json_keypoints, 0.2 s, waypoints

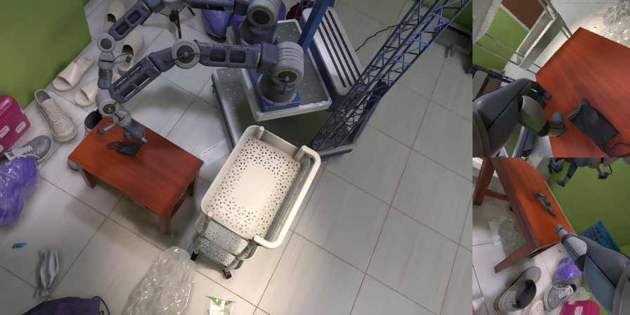R 830 -98 373, 2 10 -99, 35 93 10, 27, tips 47 87 62, 22 122 80, 4 131 84, -14 119 85. L 768 171 432, 5 -3 -100, 82 -57 6, 19, tips 13 -17 90, 14 -61 92, 5 -37 63, -8 -34 55. Camera 794 878 1842, -25 -35 -90, -95 28 16
{"right": {"points": [827.2, -110.4, 492.5, 821.8, -119.9, 370.7, 838.3, -76.5, 375.6], "thumb": [46.7, 87.1, 62.0], "index": [22.3, 122.0, 79.8], "middle": [3.7, 130.6, 83.9], "ring": [-14.3, 119.1, 85.3]}, "left": {"points": [761.8, 175.0, 552.0, 783.6, 159.9, 433.4, 751.7, 182.2, 431.1], "thumb": [13.5, -17.3, 90.1], "index": [13.7, -61.1, 91.6], "middle": [5.4, -36.9, 62.6], "ring": [-8.2, -33.7, 55.1]}}

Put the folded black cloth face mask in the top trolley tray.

{"right": {"points": [827.0, -110.8, 493.8, 821.5, -120.0, 372.0, 838.0, -76.9, 376.9], "index": [22.2, 122.3, 80.0], "middle": [3.7, 130.3, 84.6], "ring": [-14.5, 121.3, 82.0]}, "left": {"points": [762.2, 175.0, 533.0, 784.1, 159.8, 414.4, 752.4, 182.1, 412.0], "thumb": [13.6, -17.1, 90.1], "index": [13.7, -61.1, 91.5], "middle": [5.4, -36.9, 62.7], "ring": [-8.2, -33.7, 54.9]}}
